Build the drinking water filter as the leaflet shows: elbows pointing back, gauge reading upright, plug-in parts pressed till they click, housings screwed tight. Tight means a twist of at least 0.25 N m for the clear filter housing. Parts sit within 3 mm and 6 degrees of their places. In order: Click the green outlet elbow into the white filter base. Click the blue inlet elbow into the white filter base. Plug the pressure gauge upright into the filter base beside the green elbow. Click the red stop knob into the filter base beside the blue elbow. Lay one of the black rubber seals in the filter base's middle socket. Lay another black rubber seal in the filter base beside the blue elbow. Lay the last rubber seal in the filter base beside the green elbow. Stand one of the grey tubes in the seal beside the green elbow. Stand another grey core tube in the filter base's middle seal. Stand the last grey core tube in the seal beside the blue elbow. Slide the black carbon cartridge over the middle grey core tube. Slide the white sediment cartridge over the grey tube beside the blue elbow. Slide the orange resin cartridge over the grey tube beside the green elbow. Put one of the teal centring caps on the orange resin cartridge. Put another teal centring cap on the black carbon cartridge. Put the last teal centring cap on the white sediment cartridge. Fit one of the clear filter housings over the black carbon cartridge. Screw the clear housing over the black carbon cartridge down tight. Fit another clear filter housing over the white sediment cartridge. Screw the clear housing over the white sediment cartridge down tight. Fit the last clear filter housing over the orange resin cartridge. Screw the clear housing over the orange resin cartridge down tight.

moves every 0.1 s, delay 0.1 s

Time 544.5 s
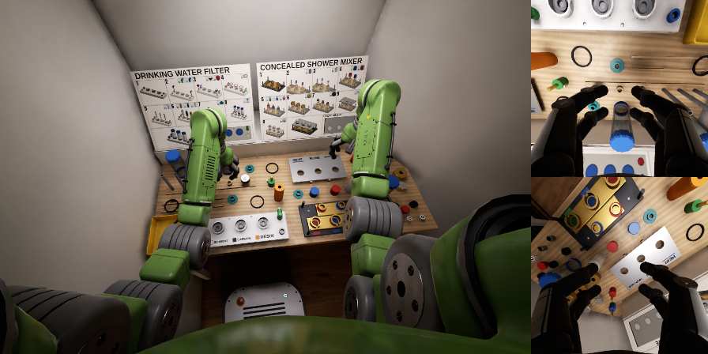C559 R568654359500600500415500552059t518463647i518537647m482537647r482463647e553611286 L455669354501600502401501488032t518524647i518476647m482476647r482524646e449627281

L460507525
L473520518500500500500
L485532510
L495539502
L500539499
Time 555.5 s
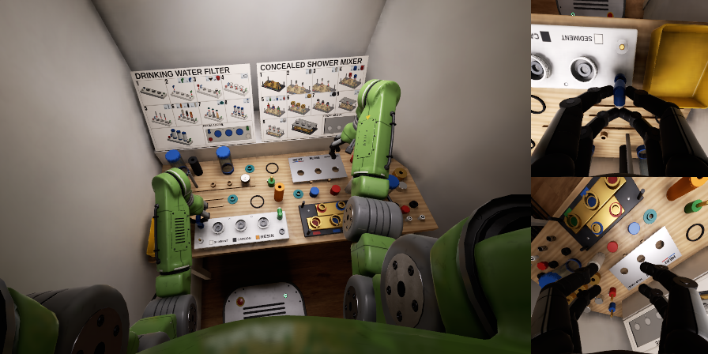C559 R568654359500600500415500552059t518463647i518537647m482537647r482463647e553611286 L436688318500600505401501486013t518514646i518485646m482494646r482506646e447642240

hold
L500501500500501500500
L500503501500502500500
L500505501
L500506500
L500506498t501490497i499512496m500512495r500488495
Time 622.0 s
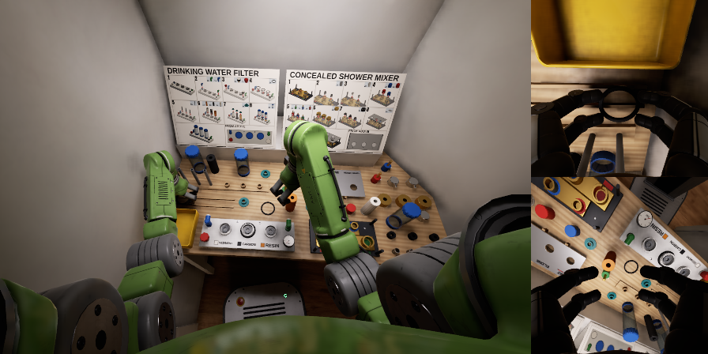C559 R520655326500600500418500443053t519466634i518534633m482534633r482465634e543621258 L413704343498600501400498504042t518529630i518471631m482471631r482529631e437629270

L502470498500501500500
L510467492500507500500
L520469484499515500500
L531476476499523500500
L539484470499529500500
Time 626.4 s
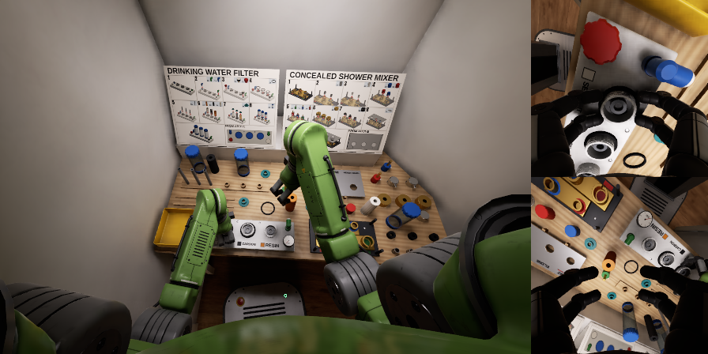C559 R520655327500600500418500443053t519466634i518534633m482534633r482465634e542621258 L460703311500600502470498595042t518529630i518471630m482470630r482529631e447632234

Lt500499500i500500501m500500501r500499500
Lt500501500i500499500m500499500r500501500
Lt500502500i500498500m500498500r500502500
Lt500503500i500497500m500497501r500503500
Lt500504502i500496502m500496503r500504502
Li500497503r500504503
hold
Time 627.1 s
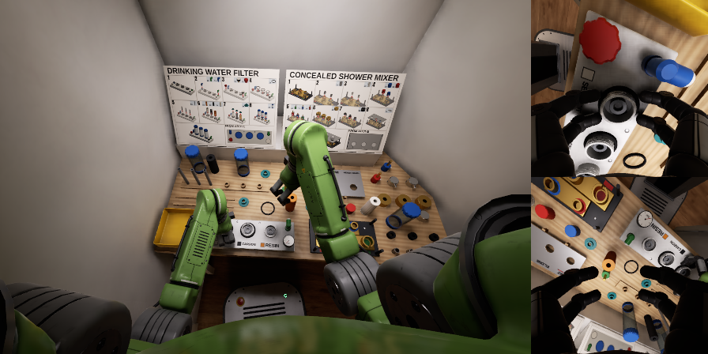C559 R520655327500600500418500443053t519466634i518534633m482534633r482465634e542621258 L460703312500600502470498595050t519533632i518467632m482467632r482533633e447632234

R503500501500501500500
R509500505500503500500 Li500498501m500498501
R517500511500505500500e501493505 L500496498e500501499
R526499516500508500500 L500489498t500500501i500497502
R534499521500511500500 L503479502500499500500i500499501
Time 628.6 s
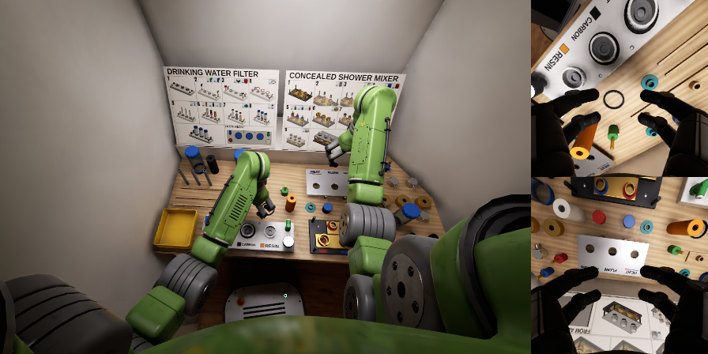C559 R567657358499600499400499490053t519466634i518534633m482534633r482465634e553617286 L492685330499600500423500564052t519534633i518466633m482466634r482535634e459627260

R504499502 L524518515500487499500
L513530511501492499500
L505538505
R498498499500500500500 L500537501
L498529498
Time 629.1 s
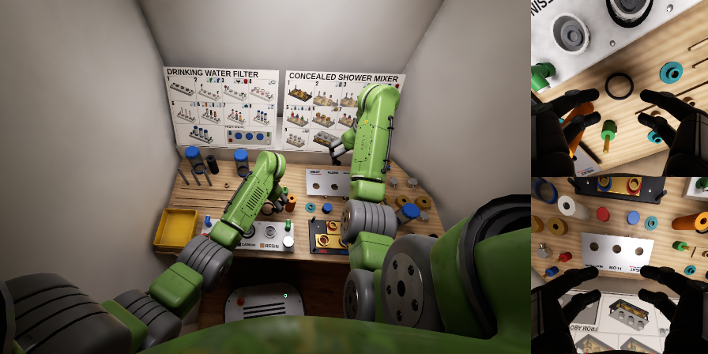C559 R568657359500600500400500491053t519466634i518534633m482534633r482465634e553617287 L500700335500600499415500553052t519534633i518466633m482466634r482535634e464629268

L497517498501500499500
L498508498
hold
hold
hold
hold
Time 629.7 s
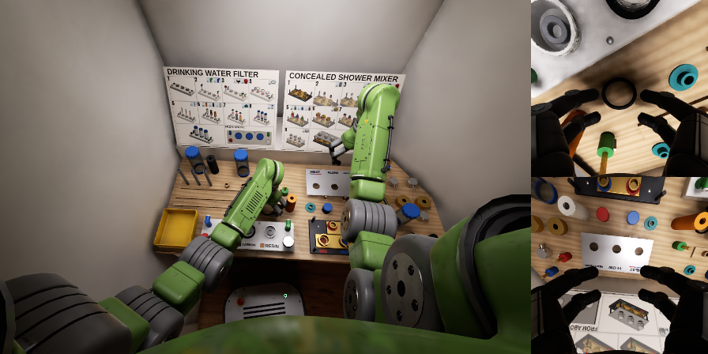C559 R569657359500600500400500491053t519466634i518534633m482534633r482465634e553617287 L500705335500600500415500553052t519534633i518466633m482466634r482535634e464630267

hold
hold
R498499498 L497499499
hold
R498498498
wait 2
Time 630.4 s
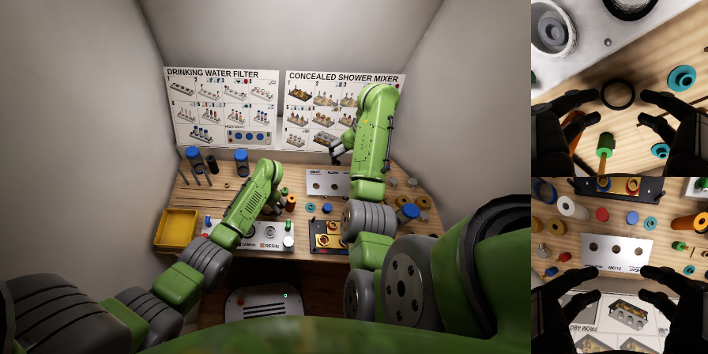C559 R568657359500600500400500491053t519466634i518534633m482534633r482465634e553617287 L499705335500600500415500553052t519534633i518466633m482466634r482535634e464630267

L500504497
L500508496
L500511496500500499500
L500512497
L500511498
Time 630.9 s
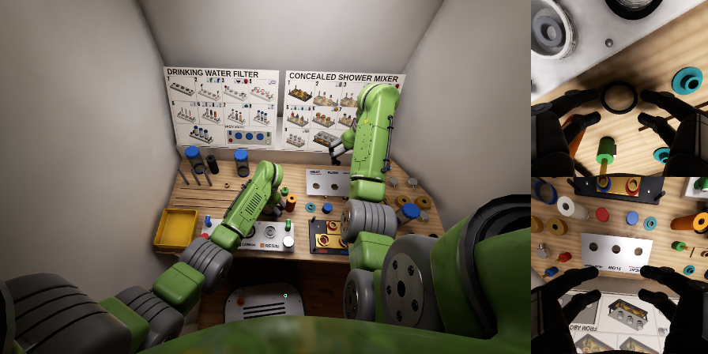C559 R568657359500600500400500491053t519466634i518534633m482534633r482465634e553617287 L499709334501600500415501553052t519534633i518466633m482466634r482535634e464631267

L500508498
hold
L499501499
hold
Lm500499500
Lt500501500
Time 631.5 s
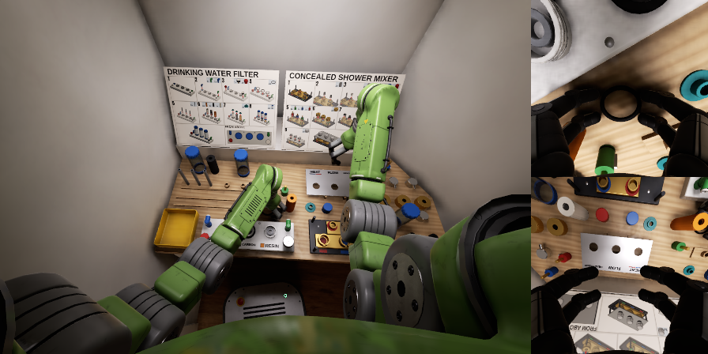C559 R568657359500600500400500491053t519466634i518534633m482534633r482465634e553617287 L500711334501600500415501553052t519534633i518466633m482466633r482534633e464632267

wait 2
Lt500494497i500506497m500505497r500494497
Lt500489497i500511497m500511497r500489497
Lt500498500i500503500m500503500r500497500
Lt500499499i500503498m500504498r500497498
hold
Lt500495498i500508497m500508497r500492497
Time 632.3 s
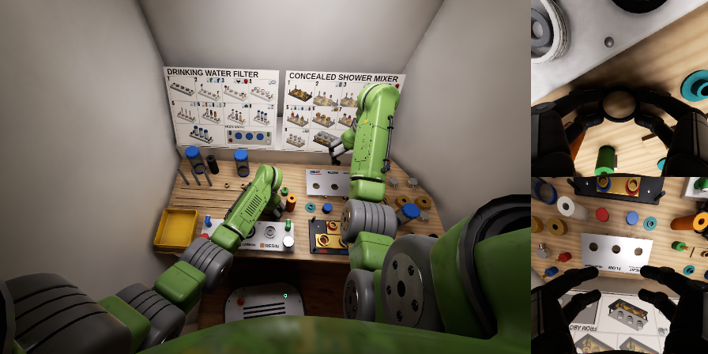C559 R568657359500600500400500491053t519466634i518534633m482534633r482465634e553617287 L500712334501600500415501553042t519529631i518472631m482471631r482529631e464632267

L499497499t500493498
L500493499
L500490499
L499488499t500494498
L499483499
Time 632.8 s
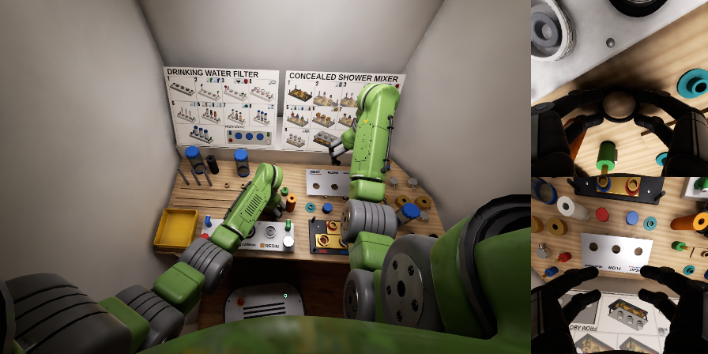C559 R568657359500600500400500491053t519466634i518534633m482534633r482465634e553617287 L500708334501600500415501553041t519529631i518471631m482471631r482529631e464631266

L499473499
L500464499500501500500
L499462497500503500500
L499466491500510500500
L500476480499522501500
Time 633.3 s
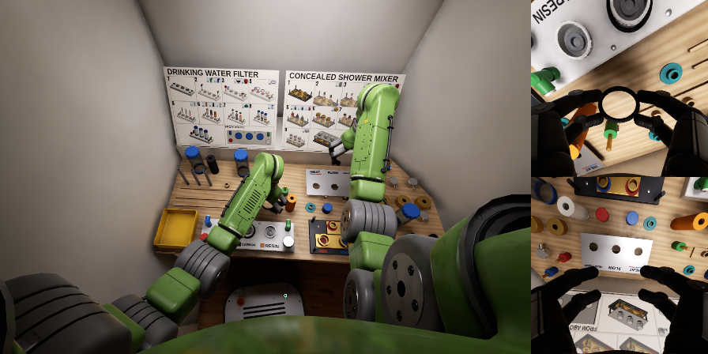C559 R568657359500600500400500491053t519466634i518534633m482534633r482465634e553617287 L500691333502600501419501559041t519528631i518471631m482471631r482529631e462629264

L501487471499532501500
L502496468499536500500
L503501467500537500500
L503505467500538500500
L502510468499536500500
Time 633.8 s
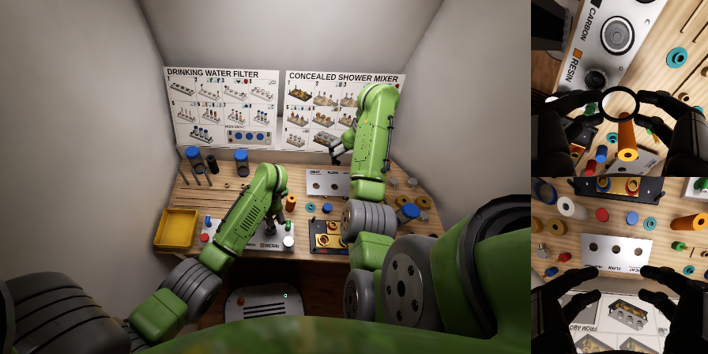C559 R568657359500600500400500491053t519466634i518534633m482534633r482465634e553617287 L502689317501600500470500595041t519528631i518471631m482471631r482528631e458629252

L502515471499532500500
L501518478500523500500
L500519488500511500500
L499514496
hold
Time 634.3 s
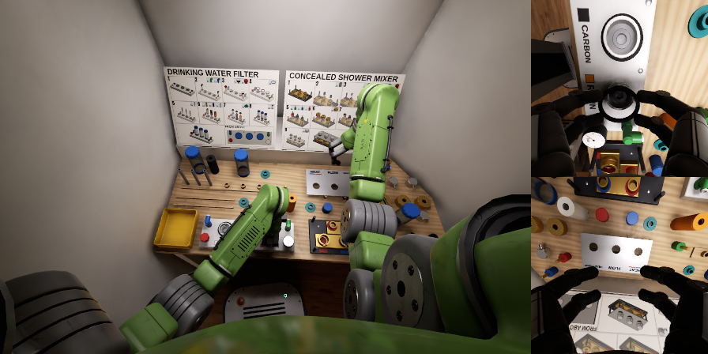C559 R568657359500600500400500491053t519466634i518534633m482534633r482465634e553617287 L502698308500600499504501600041t519528631i518471631m482471631r482528631e455632247

L499500500500500500500
hold
hold
hold
L499502500
L498504500
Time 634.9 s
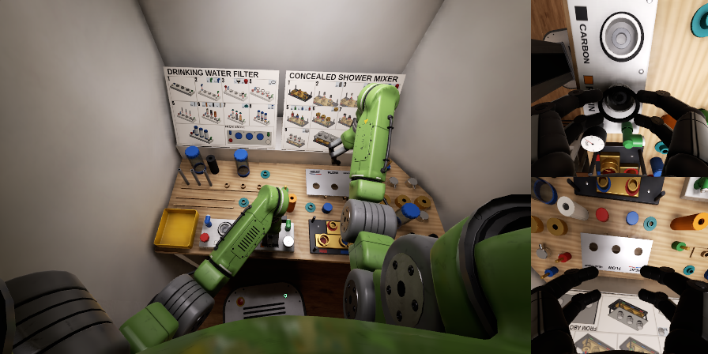C559 R568657359500600500400500491053t519466634i518534633m482534633r482465634e553617287 L502698309500600499504501600041t519528631i518471631m482471631r482528631e456632247

L498505500
L498506499
L499506499
L499504499
L499503499
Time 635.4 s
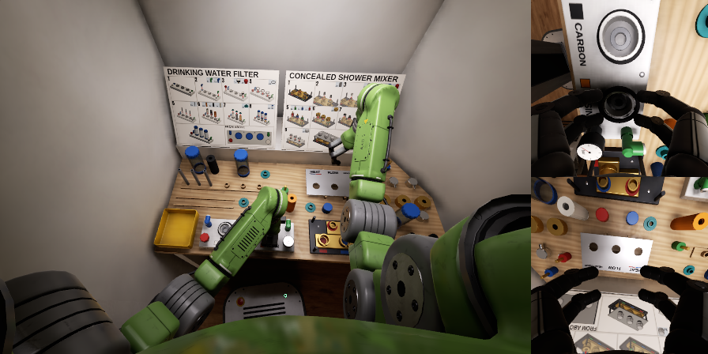C559 R568657359500600500400500491053t519466634i518534633m482534633r482465634e553617287 L502701309501600499504501600041t519528631i518471631m482470631r482528631e456632247

hold
hold
L499502499
hold
hold
L499499499
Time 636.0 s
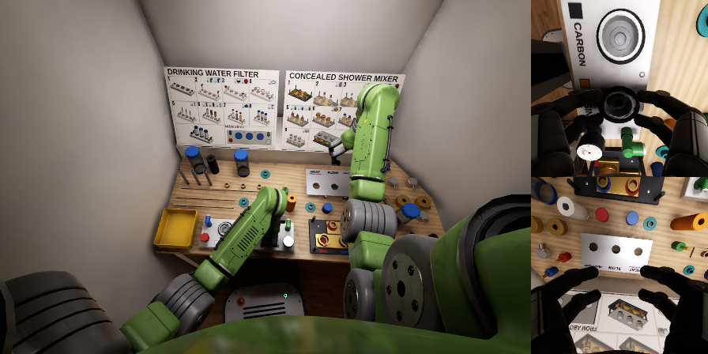C559 R568657359500600500400500491053t519466634i518534633m482534633r482465634e553617287 L502701309501600499504501600041t519528631i518471631m482470631r482529631e456632247

L499496499
L500495499
hold
L500500498
L499503498
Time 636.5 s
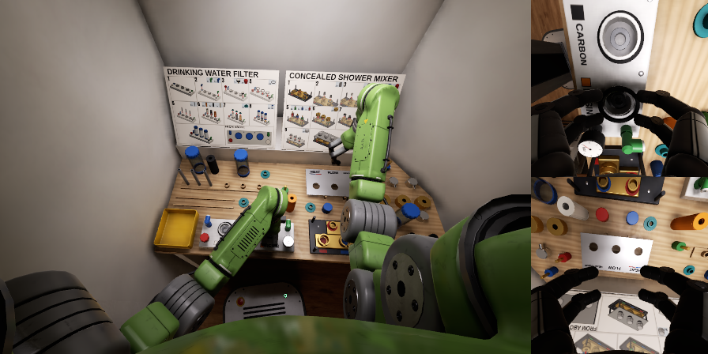C559 R568657359500600500400500491053t519466634i518534633m482534633r482465634e553617287 L502700309500600499504501600041t519528631i518471631m482471631r482528631e455632247

L499504499
L499504499
hold
hold
hold
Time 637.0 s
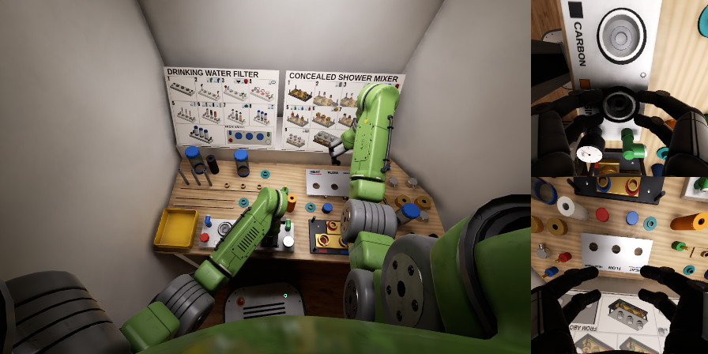C559 R568657359500600500400500491053t519466634i518534633m482534633r482465634e553617287 L502701309500600499504501600041t519528631i518471631m482471631r482528631e455632247

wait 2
L500503499
L500507499
L499508499
L499506500
hold
L499501499
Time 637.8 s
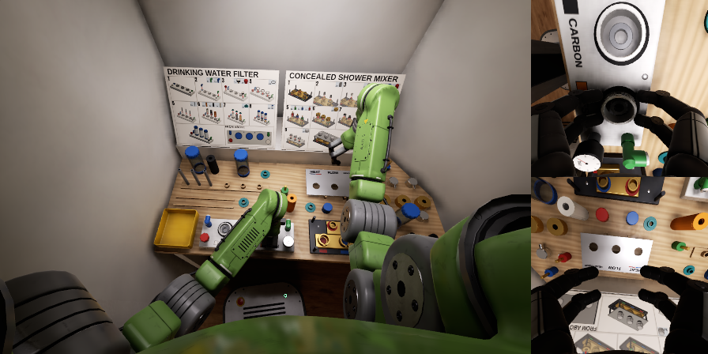C559 R568657359500600500400500491053t519466634i518534633m482534633r482465634e553617287 L502705309500600499504501600041t519528631i518471631m482470631r482528631e456633247

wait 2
Lt500497499i500504499m500504499r500497500
Lt500499500i500501500m500501500r500499500
Lt500501500i500499500m500499500r500501500
Lt500502500i500498500m500498500r500502500
Lt500503500i500497500m500497500r500503500
Lt500504501i500496501m500496502r500504501
Lt500504503i500496503m500496504r500505503
Lm500497503r500505503
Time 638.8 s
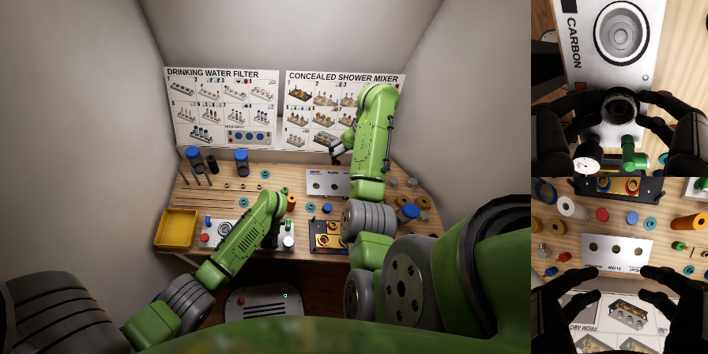C559 R568657359500600500400500491053t519466634i518534633m482534633r482465634e553617287 L502705309500600499504501600048t519532632i518468632m482468632r482532631e456633247

Lt500502502i500498502m500497503r500504503
Lt500502501m500497502r500504502
L499498498i500498501m500497501
L499492498t500501500m500496501r500503501
L498481501500501500500m500498500r500501500
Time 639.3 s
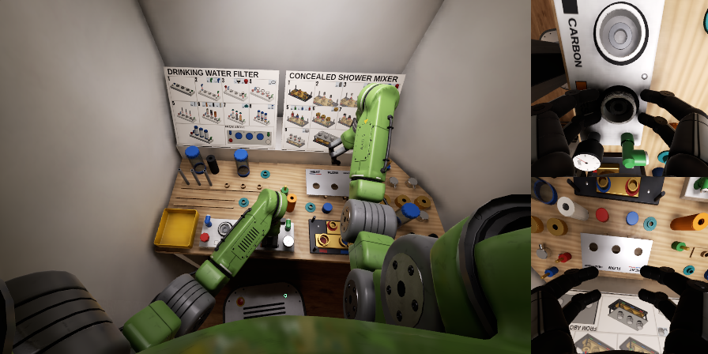C559 R568657359500600500400500491053t519466634i518534633m482534633r482465634e553617287 L502704309500600499504501600053t519535634i518465634m482465635r482536635e455633247

L495469505500502500500i500500499m500501499r500498499
L486465512500505500500i500501499
L474468519500509500500m500502499
Re500501501 L466474527500512500500e498485511
L461481531500514501500
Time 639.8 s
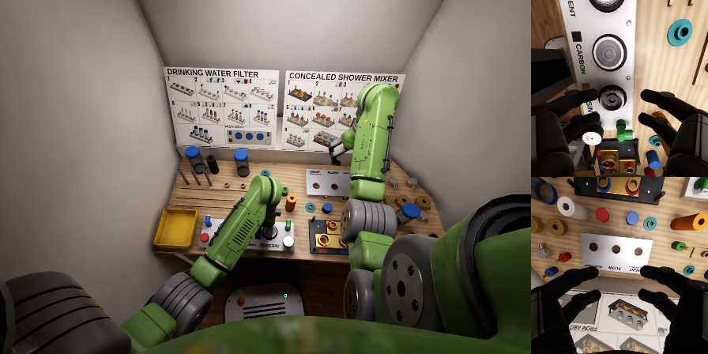C559 R568657359500600500400500491053t519466634i518534633m482534633r482465634e553617287 L494689315501600499514501599053t519535634i518465633m482465634r482535634e454628249

L459486533500515501500
L458489533500515501500
L459489533500515500500
L459490533501515500500
L459489533501515501500
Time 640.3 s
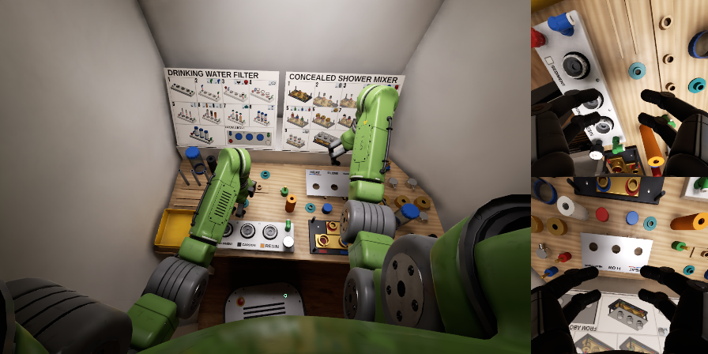C559 R568658359500600500400500491053t519466634i518534633m482534633r482465634e553618287 L473683333501600498540501592053t519535634i518465633m482466634r482535634e453623259

L459489533501515501500
L460489532501515501500
L459490530501515501500
L462490527501514500500
L467490524501513500500
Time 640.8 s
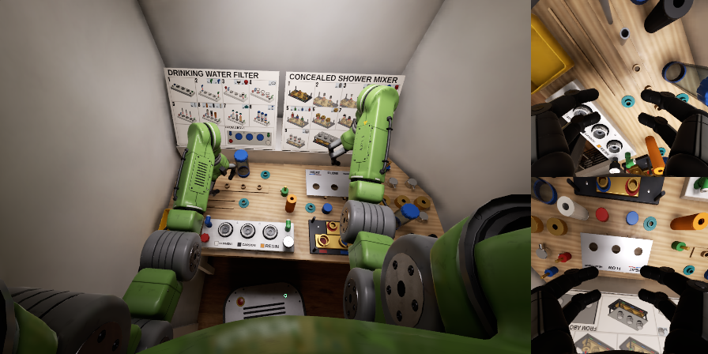C559 R568658359500600500400500491053t519466634i518534633m482534633r482465634e553618287 L452678350500600498563501577053t519535634i518465633m482466634r482535634e448617274

L474492518501510501500
L482494512501506501500
L490496506501503500500
hold
hold
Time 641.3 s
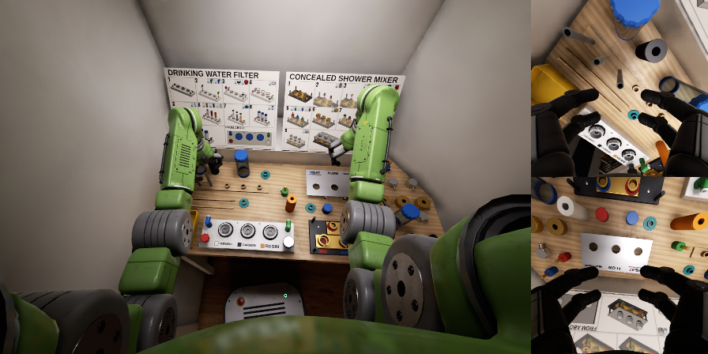C559 R568658359500600500400500491053t519466634i518534633m482534633r482465634e553618286 L442675357500600499573500568053t519535634i518465633m482466634r482535634e445613280

L500500499500500501500
hold
hold
Lt500501502i500499502m500499502r500501502
Lt500509507i500490508m500490508r500510508
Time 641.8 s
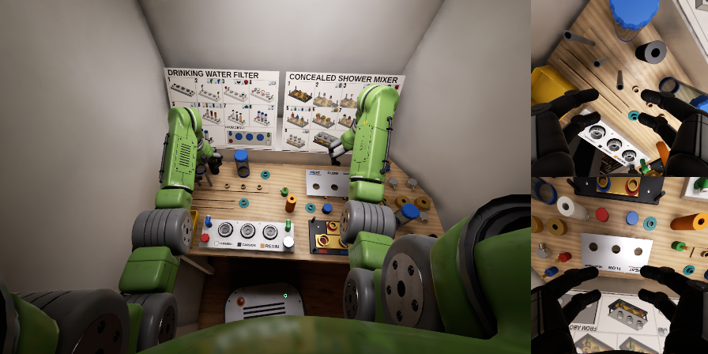C559 R568658359500600500400500491053t519466634i518534633m482534633r482465634e553618287 L442675357500600499573501568054t519535634i518465634m482465634r482535634e445613280

Lt500521512i500476513m500475513r500524513
Lt500529511i500469511m500469511r500531511
Lt500524506i500474505m500474505r500526505
Lt500515501i500485500m500485500r500515500
Lt500509499
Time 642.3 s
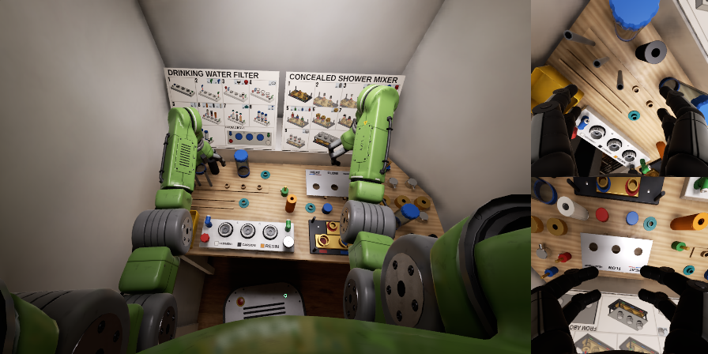C559 R568658359500600500400500491053t519466634i518534633m482534633r482465634e553618287 L442675357500600499573501568125t519569648i518428647m482428647r482572647e445613280

hold
Li500499500
Lt499490500i500506500m500505500r500495500
L500499499t499488500i500512500m500511500r500489500
Lt500490500i500511500m500511500r500490500
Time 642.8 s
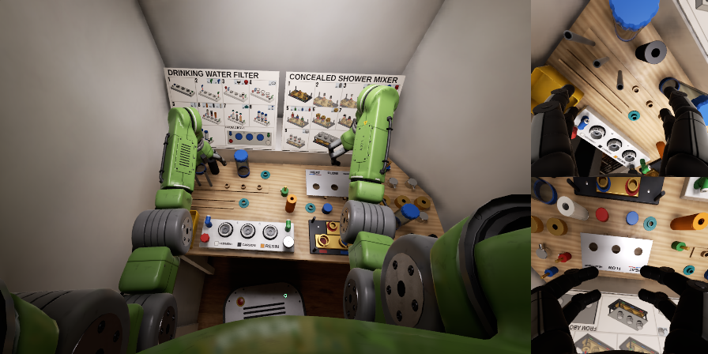C559 R568658359500600500400500491053t519466634i518534633m482534633r482465634e553618287 L442675357500600499573501568115t518565647i518433647m482432647r482568648e445613280

Lt500493499i500511499m500511499r500490499
L500499499t500495499i500511499m500511499r500490499
Lt500495500i500511500m500511500r500490500
Lt500494500i500513500m500512500r500489500
Lt500493500i500513500m500513500r500488500
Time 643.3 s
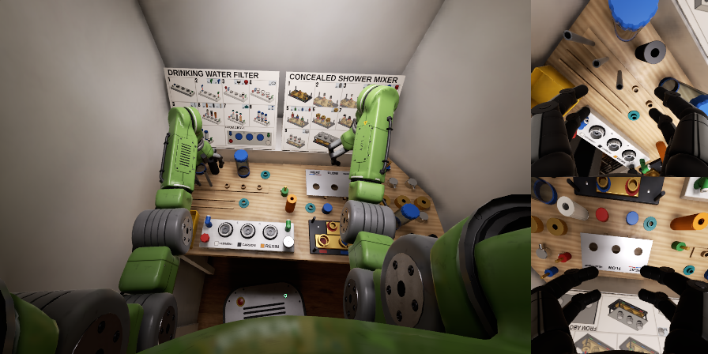C559 R568658359500600500400500491053t519466634i518534633m482534633r482465634e553618287 L442675358500600499573501568088t518555647i518451647m482450647r482551647e445613280

Lt500492500i500512500m500512500r500489500
Lt500492500i500512500m500512500r500489500
Lt500492500i500512500m500512500r500488500
Lt500491500i500512500m500512500r500488500
Lt500491500i500512500m500512500r500488500
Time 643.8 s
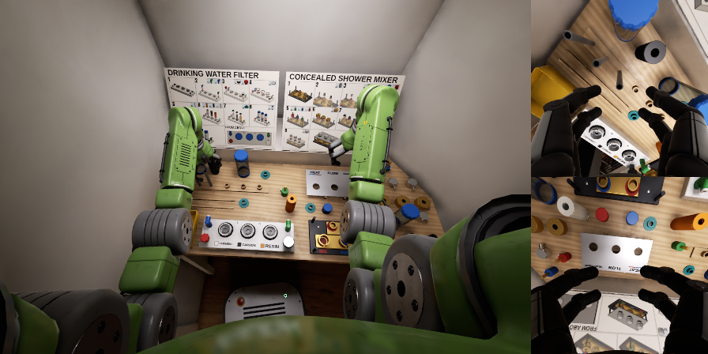C559 R568658359500600500400500491053t519466634i518534633m482534633r482465634e553618287 L442675358500600499573501568056t518542647i518470647m482469647r482534647e445613280

Lt500488500i500505500m500505500r500488500
Lt500488500i500505500m500505500r500494500
Lt500488500m500503500r500496500
Lt500498499i500505499m500505499r500495499
Lt500496498i500509497m500510497r500490497
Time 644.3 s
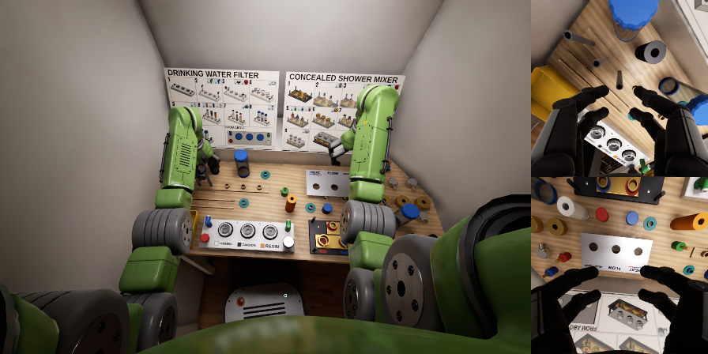C559 R568658359500600500400500491053t519466634i518534633m482534633r482465634e553618287 L442675358500600499573501568031t518526647i518478646m482477646r482523647e445613280

L500503498t500499500i500499500m500499500r500499500e500507501
L500508498t500495500i500502500m500502500r500497499
L500517498501501500500t500494499i500504499m500504499r500496499
L500525499t500498501i500497501m500498501r500504501
L500533499
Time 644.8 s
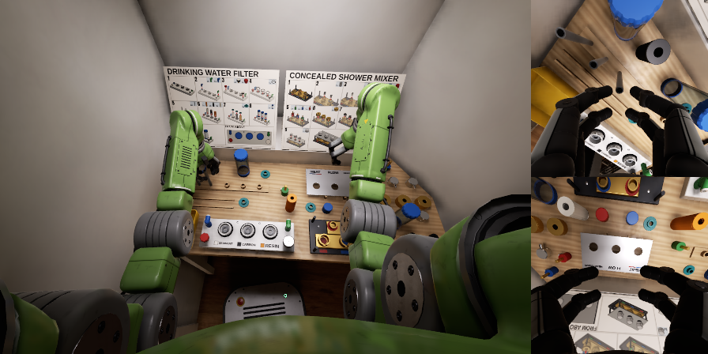C559 R568656359500600500400500492053t519466634i518534633m482534633r482465634e553617287 L442681357499600500574501568021t518521646i518483645m482483645r482517645e445616280

L500536500
L500537500
L499536499
L499529498
L499520499
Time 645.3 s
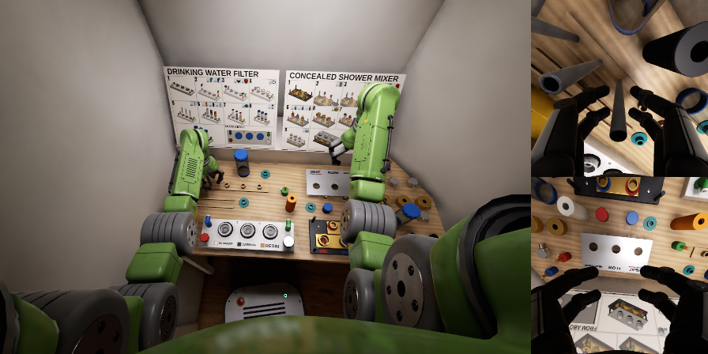C559 R568657359500600500400500491053t519466634i518534633m482534633r482465634e553617287 L442699357499600499574501568028t518522647i518478646m482478647r482522647e445621281

L500511499
hold
hold
hold
hold
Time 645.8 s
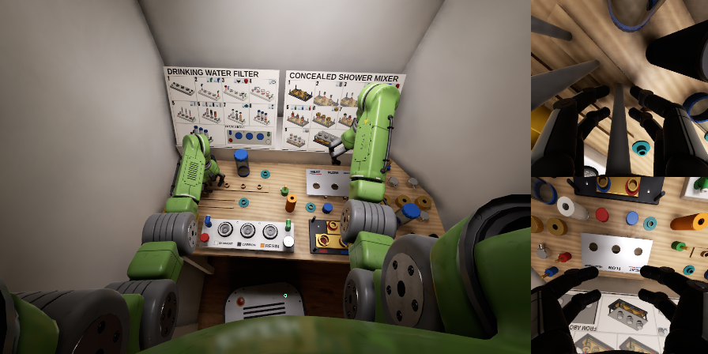C559 R568657359500600500400500491053t519466634i518534633m482534633r482465634e553617287 L442702358499600500574500568028t518522647i518478646m482478647r482522647e445622282

hold
L499500498
L499500497
hold
hold
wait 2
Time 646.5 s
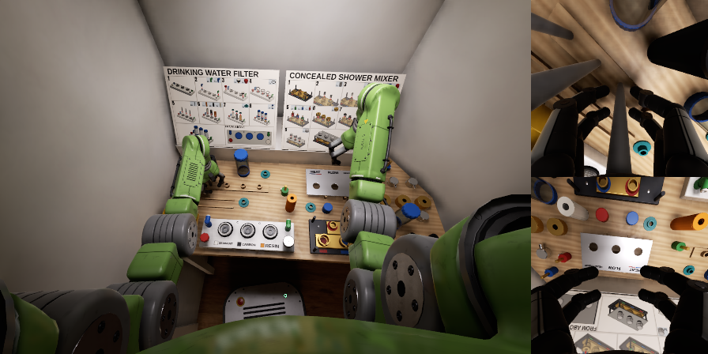C559 R568657359500600500400500491053t519466634i518534633m482534633r482465634e553617287 L442702357499600500574500568028t518522647i518478646m482478647r482522647e445622281

hold
Lt500494500i500505500m500505500r500495500
hold
Lt500494500i500505500m500505500r500495500
Lt500494500i500505500m500505500r500495500
Lt500494500i500505500m500505500r500495500
Lt500494500i500505500m500505500r500495500
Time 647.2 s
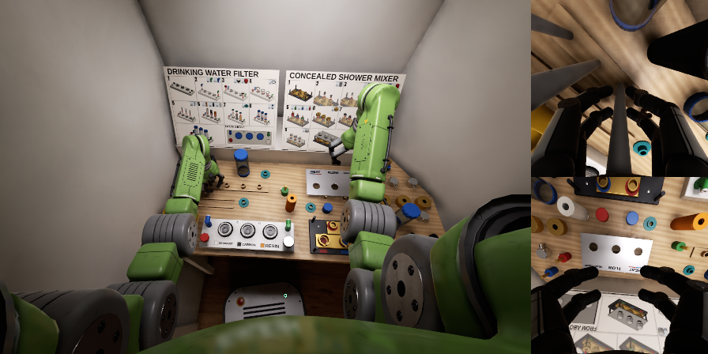C559 R568657359500600500400500491053t519466634i518534633m482534633r482465634e553617287 L442702357499600500574500568013t518513647i518484647m482485647r482516647e445622281

Lt500499499i500505500m500505500r500495500
Li500502500m500505500r500495500
Li500500499m500505500r500494500
Lm500505500r500494500
L500495499t500498499i500503499m500502499r500498499
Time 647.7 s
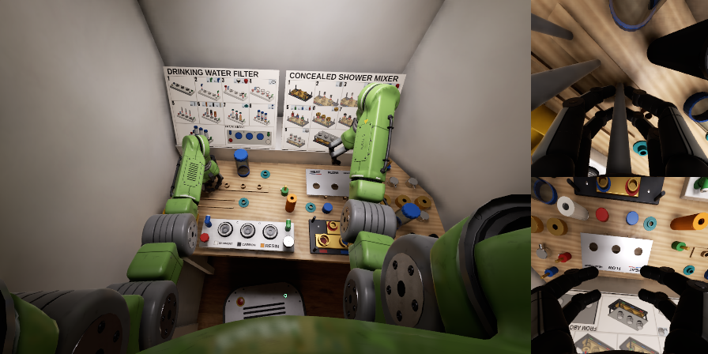C559 R568657359500600500400500491053t519466634i518534633m482534633r482465634e553617287 L442702357499600500574500568010t518513647i518487647m482492647r482508647e445622281

L500488498t500494498i500508498m500505497r500495497
L499479498t500491497i500513496m500510495r500490495
L500473498t500490496i500514494m500512494r500488494
L503468496500501500500
L508466492499504499500t500490496
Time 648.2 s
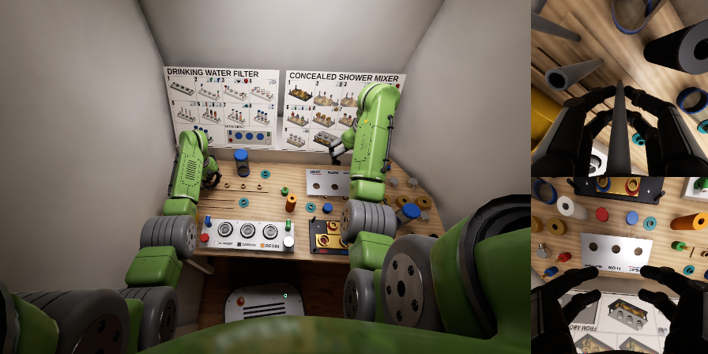C559 R568657359500600500400500491053t519466634i518534633m482534633r482465634e553617287 L442693357499600500574500567007t518512647i518489646m482494646r482506646e446621278

L516470484499509500500
L525477476499515500500
L533486470499518500500
L536493469499519500500
L537497468499520500500
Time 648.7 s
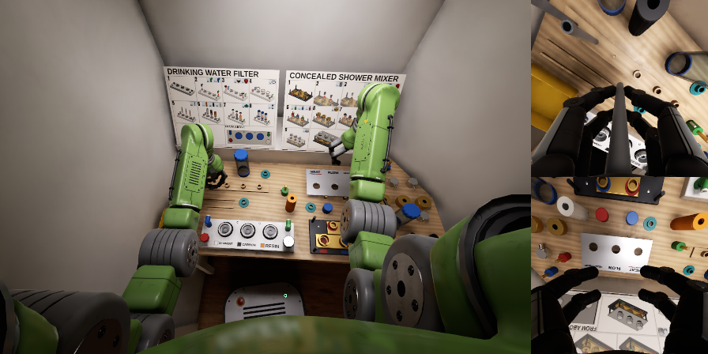C559 R568657359500600500400500491053t519466634i518534633m482534633r482465634e553617287 L454681346500600500587500549006t518512647i518489646m482494645r482506646e450620267

L535499468499520500500
L535499468499520499500
L535499467500520499500
L535499467500520500500
L535499467499519500500
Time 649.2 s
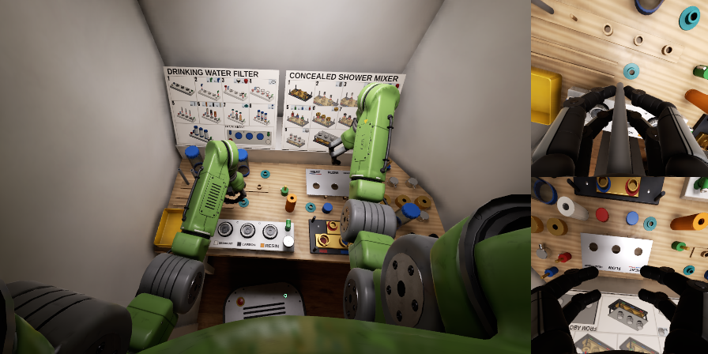C559 R568657359500600500400500491053t519466634i518534633m482534633r482465634e553617287 L473680330499600501599501515006t518512647i518489646m482494645r482506646e453621253

L535500467499519499500
L535500467499519499500
L534503467499520499500
L534507468500519499500
L529514471500517499500
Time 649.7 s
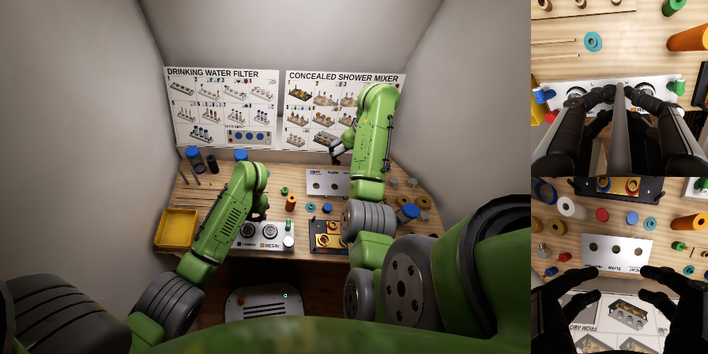C559 R568657359500600500400500491053t519466634i518534633m482534633r482465634e553617287 L491681313499600501598501479006t518512647i518489646m482494645r482506646e453622245

L523522476500514500500
L515525484500509500500
L507522492499504499500
L501515497
L499507499500500499500
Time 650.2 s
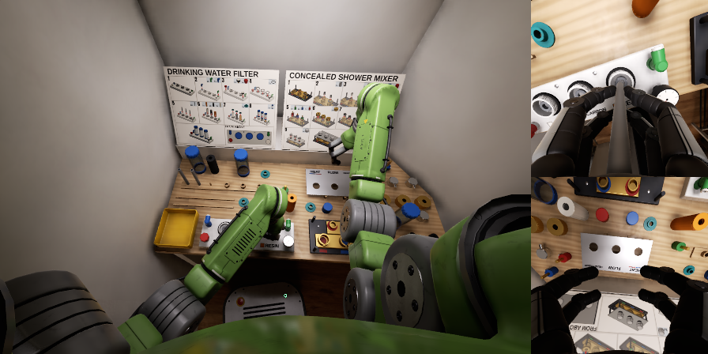C559 R568657359500600500400500491053t519466634i518534633m482534633r482465634e553617287 L500692305499600500593501462006t518512647i518489646m482494645r482506646e453625244

hold
L499499499
hold
hold
hold
L500502498
